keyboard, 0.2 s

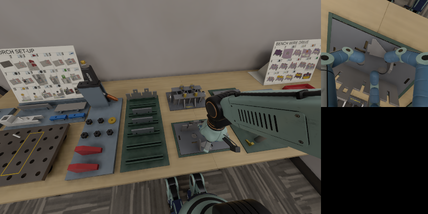R 224 479 198, 18 98 -1, -98 18 2, 39, tips 0 -27 132, 24 14 133, -24 14 133. Base. Camera 536, 0 77 64, 100 0 0

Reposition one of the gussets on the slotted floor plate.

> f16
